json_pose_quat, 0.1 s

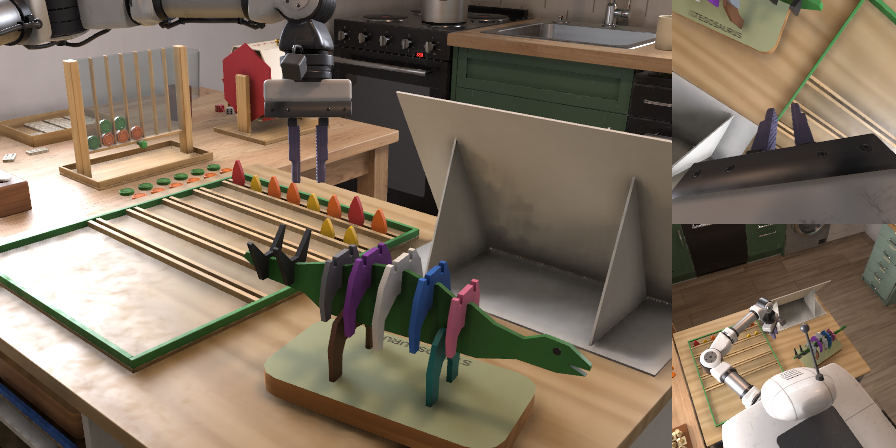R 683 -235 179, -19 -16 -97, -67 75 1, 21. Base. Camera -56 -838 487, 74 56 -37, 60 -80 0
{"arm": {"position": [0.683, -0.235, 0.179], "rotation": [0.118, 0.354, -0.927, 0.042], "gripper": 0.021}, "base": [0.000, 0.000, 0.000]}

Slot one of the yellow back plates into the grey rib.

{"arm": {"position": [0.714, -0.223, 0.168], "rotation": [0.141, 0.425, -0.891, 0.066]}}
